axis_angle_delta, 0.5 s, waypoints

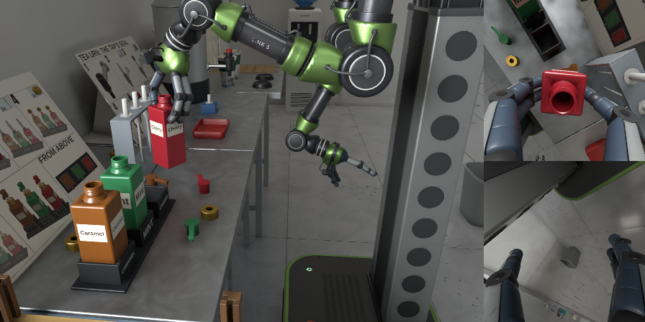R 17 -206 605, -65 -15 -75, 69 -52 -50, 126, tips 0 -75 146, 12 74 147, -12 74 147. L 513 232 958, 15 21 -97, 82 -58 0, 50, tips 0 32 145, 12 -35 146, -12 -35 147. Base. Camera 239 1055 1217, 12 -91 -41, -99 -12 -2

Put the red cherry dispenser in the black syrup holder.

right position: 0.0 0.0 0.0; index: 0.0 0.0 0.0; middle: 0.0 0.0 0.0
left position: 1.4 11.8 0.7; rotation: 0.00 0.03 1.00 33.7; gripper: 3.6; thumb: 0.0 -2.1 -0.6; index: 0.0 1.9 -0.4; middle: 0.0 1.9 -0.4
base: 0.0 0.0 0.0
